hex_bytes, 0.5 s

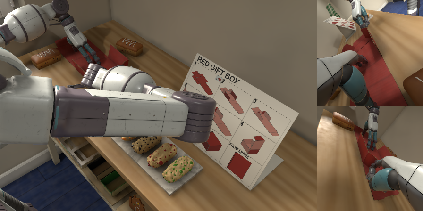R -231 914 1023, 6 99 8, -4 -8 100, 0, tips 44 96 117, 41 135 150, 8 50 81. L -376 925 1348, 12 98 14, -69 -2 72, 119, tips 16 17 150, 31 -148 145, -1 -156 149. Base. Camera 938, 0 68 73, 100 0 0

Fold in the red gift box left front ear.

7FBA5682A8BAAA67E7FFF8008008007F28067F980080080080080080080080080000080080080080080080088074E785800800800
